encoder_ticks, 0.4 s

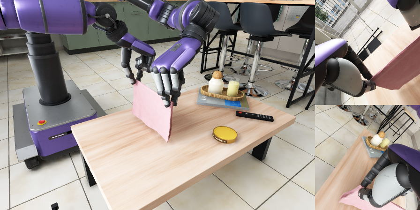R joints 89 -6 -91 80 76 -51 -2, 611 339 223, 0 -1 -100, 4 100 -1, 0, tips 26 54 216, 30 83 217, 11 79 110, -18 75 98, -39 73 89. L joints 70 39 -51 75 93 -75 -72, 883 328 221, 15 -2 -99, 4 100 -1, 0, tips 26 -63 219, 29 -90 220, 11 -79 109, -18 -75 98, -39 -74 89. Torso joints 189. Camera 1441 -99 584, -73 49 -48, 55 83 0
3056,1982,1009,2957,2908,1467,2022,0,26,54,216,30,83,217,11,79,110,-18,75,98,-39,73,89,2845,2496,1470,2906,3106,1191,1226,0,26,-63,219,29,-90,220,11,-79,109,-18,-75,98,-39,-74,89,189

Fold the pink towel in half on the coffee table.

3029,2052,986,3025,2870,1498,2034,0,27,68,213,33,70,212,11,78,110,-17,75,98,-38,73,90,2832,2453,1446,2898,3073,1225,1249,0,28,-86,212,33,-70,213,11,-79,110,-18,-75,98,-38,-73,90,189
